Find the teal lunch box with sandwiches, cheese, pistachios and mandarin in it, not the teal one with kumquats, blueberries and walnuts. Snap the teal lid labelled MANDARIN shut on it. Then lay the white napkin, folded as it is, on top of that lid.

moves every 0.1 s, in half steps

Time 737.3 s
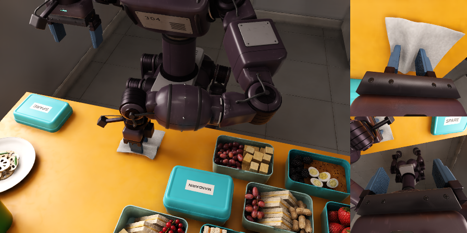C547 R440609416500600500403500526094e370578467 L472689394500600499527501596034e560648400

L502508502502500500490
hold
L502508500502500500490
L500508500500500498490
L500508500500500498492
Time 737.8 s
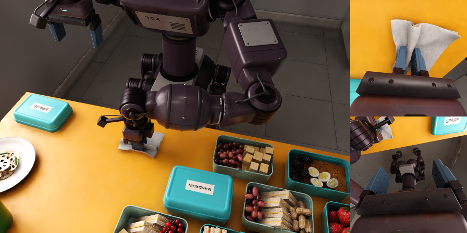C547 R440609416500600500403500526094e370577467 L472689394500600499527501596015e560648400

L502508500502500500492
L502508500502500500492
hold
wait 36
L502506502
L502494500
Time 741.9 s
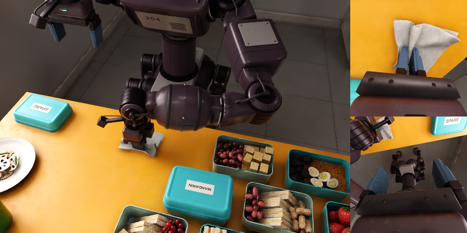C547 R440609416500600500403500526094e370577467 L472689394500600500527500596008e560648400

L502478500500498500500
L502456498500490500500
L504440496500482500500
L508428492500476500500
L510424490502472500500e504458492
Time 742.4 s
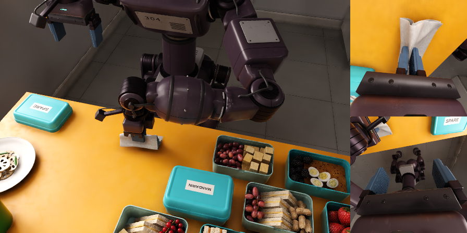C547 R440609417500600500403500526094e370577467 L473677393500600499516500599008e560643398

L508432492502476500500e502458492
L504448496500482498500e502460492
L502474498500490498500e500474496
hold
hold
